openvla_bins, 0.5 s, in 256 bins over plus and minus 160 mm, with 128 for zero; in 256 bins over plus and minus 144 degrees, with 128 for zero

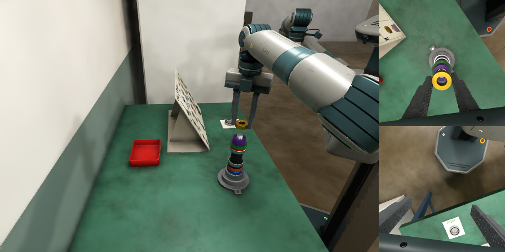R 473 -239 1081, -1 86 51, -43 46 -78, 128. L 171 -12 727, -1 86 52, 91 23 -35, 41. Base. Camera 616, 1 -86 -51

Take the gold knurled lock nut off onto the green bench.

128 128 128 128 128 128 255 124 130 119 128 128 128 62 128 128 128
